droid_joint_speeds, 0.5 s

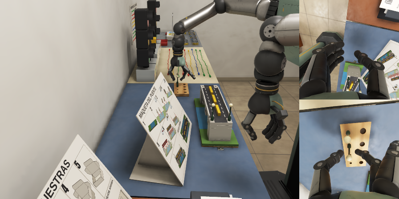R joints 100 57 -126 82 -64 9 -58, 536 -465 77, 0 0 -100, -99 11 0, 29, tips 0 -24 145, 23 100 131, 0 23 146, -23 103 129. L joints 129 73 -131 123 -84 10 -43, 391 391 203, -6 0 -100, 100 0 -6, 25, tips 0 22 145, 23 -21 147, 0 -21 147, -23 -21 147. Torso joints 722. Base. Camera 735 1024 636, -1 -90 -43, -100 3 -3

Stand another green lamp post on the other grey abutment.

[-0.03, 0.00, 0.00, 0.00, 0.02, -0.01, -0.01, 0.77, 0.000, 0.000, 0.000, 0.000, 0.000, 0.000, 0.000, 0.000, 0.000, 0.000, 0.000, 0.000, 0.00, 0.00, 0.00, 0.00, 0.00, 0.00, 0.00, 0.79, 0.000, 0.000, 0.000, 0.000, 0.000, 0.000, 0.000, 0.000, 0.000, 0.000, 0.000, 0.000, 0.000, 0.000, 0.000, 0.000]
